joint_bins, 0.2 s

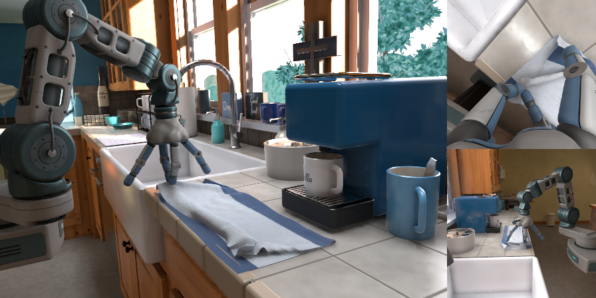R joints 58 -82 8 114 0 58 111, 453 -8 49, 0 0 -100, 4 -100 0, 0, tips 0 -7 159, 107 0 151, 0 11 159, -114 0 147. Torso joints 586. Camera 174 -940 285, 42 89 -17, 90 -43 -5

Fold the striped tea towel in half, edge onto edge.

130 133 127 126 125 140 102 0 128 128 128 128 128 128 128 128 128 128 128 128 128
